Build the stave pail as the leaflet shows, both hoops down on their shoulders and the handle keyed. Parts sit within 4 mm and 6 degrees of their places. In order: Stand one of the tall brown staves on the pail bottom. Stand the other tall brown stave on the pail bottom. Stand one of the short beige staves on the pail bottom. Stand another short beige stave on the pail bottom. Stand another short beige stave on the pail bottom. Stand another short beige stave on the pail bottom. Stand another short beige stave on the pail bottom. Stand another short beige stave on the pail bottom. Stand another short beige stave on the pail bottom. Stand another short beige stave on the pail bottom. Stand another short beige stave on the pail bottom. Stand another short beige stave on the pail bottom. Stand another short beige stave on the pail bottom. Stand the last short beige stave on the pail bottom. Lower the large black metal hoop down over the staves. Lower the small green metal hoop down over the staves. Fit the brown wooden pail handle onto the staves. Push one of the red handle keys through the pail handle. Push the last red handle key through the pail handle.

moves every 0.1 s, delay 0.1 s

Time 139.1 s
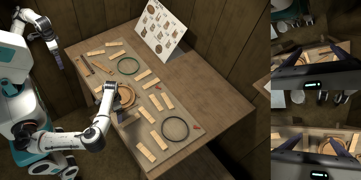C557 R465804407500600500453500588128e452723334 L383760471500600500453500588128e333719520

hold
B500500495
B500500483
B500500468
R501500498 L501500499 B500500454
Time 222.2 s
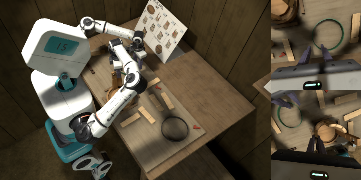C557 R470790464500600500512500401010e495710394 L500812502500600500446500584044e427731511

hold
hold
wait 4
R501503498
R501505496
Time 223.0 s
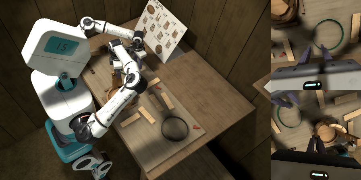C557 R470790463500600500512500401010e495710394 L500812503500600500446500584044e427731511

R501506496500500501500
R500506498
R500506499
R500506500
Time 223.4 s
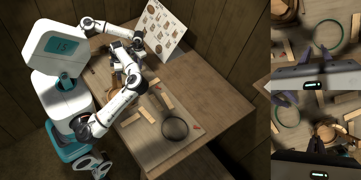C557 R470793462499600500512500401010e496711393 L500812503500600500446500584044e427731511

R500507500
R499507500
R499505500
R500503500
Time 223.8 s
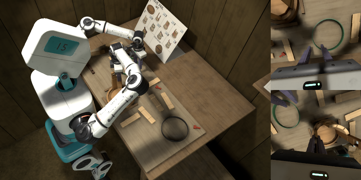C557 R470796462499600500512500401010e497712394 L500812503500600500446500584044e427731511

hold
hold
R500502500500500500514
hold
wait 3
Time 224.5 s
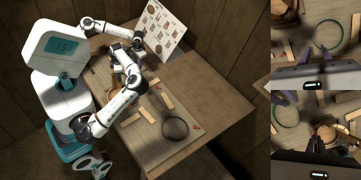C557 R470796462499600500512500401024e497712394 L500812503500600500446500584044e427731511

hold
R501499500
hold
hold
hold
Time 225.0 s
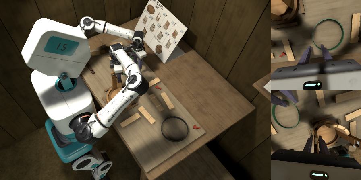C557 R470796462499600500512500401024e497712394 L500812502500600500446500584044e427731511

R500497500 L502500497
R500491500 L506500491
R500484500 L511500482
R499480500 L517500473
R502476499502501499500 L522500467e521500478
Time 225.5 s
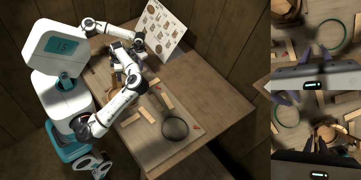C557 R470791462499600500512500401024e496710393 L503812497500600500446500584044e432731506

R507472498507502498500 L523500465e522500475
R513469495512502497505 L522500465e522502474
R521467492515503496500 L522500466
R525465489517503496500 L520500469
